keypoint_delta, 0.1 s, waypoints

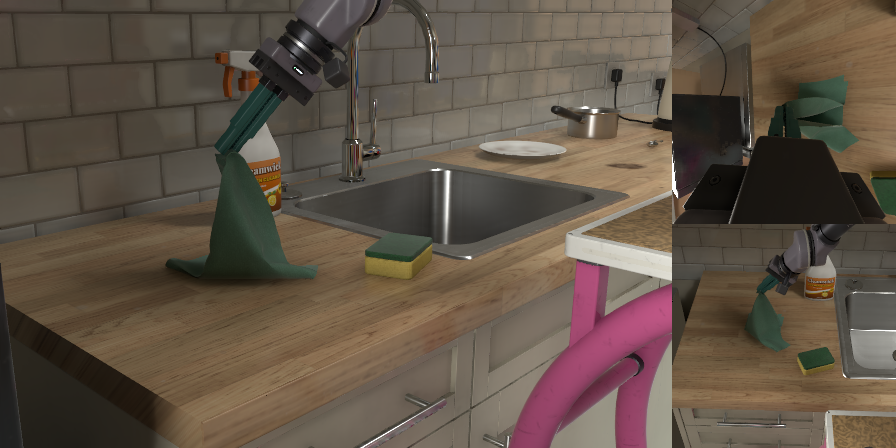R -135 162 945, -62 77 -12, 63 59 50, 2. Camera 1236, 0 27 96, 100 0 0

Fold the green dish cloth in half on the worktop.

R504512523498498497503503501
